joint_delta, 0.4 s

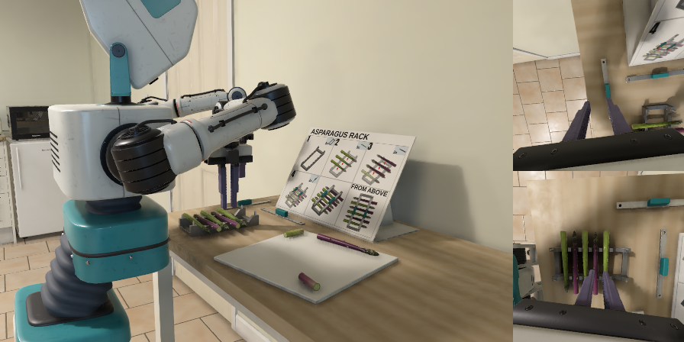R joints 106 -9 -97 78 -72 84 3, 382 126 70, 0 1 -100, 99 -13 0, 19. L joints 102 50 -90 79 96 -101 -147, 523 340 111, 0 0 -100, 6 -100 0, 39. Torso joints 304. Base. Camera -143 -948 376, 49 85 -18, 87 -50 0

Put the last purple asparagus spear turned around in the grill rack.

R517557475540515485641505 L499500500501499501500500 T501
